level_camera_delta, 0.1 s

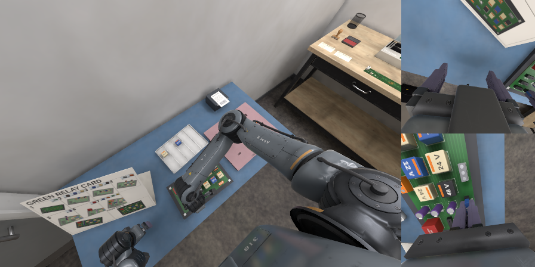R -24 834 13, 0 100 0, 57 0 -82, 8. L -268 778 -124, 0 100 0, 68 0 74, 94. Base. Camera 1738, 0 90 43, 100 0 0

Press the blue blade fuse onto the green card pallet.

R500501501501500500515 L500500500 B500500500
